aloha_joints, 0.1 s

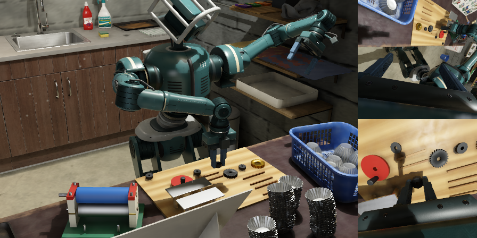R joints 102 20 -105 101 -81 77 -101, 421 -33 91, 0 0 -100, 1 100 0, 25. L joints 54 113 -29 100 148 -104 12, 264 420 346, 10 -61 -79, -2 -79 61, 110. Torso joints 380. Base. Camera 1522 -715 851, -82 39 -42, 43 90 0
[0.938, 1.967, -0.508, 1.740, 2.585, -1.811, 0.204, 1.00, 1.785, 0.350, -1.841, 1.764, -1.406, 1.339, -1.767, 0.23, 0.380, 0.000, 0.000, 0.000]

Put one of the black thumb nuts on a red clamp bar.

[0.938, 1.967, -0.508, 1.740, 2.585, -1.810, 0.205, 1.00, 1.788, 0.363, -1.841, 1.772, -1.406, 1.341, -1.772, 0.00, 0.380, 0.000, 0.000, -0.001]
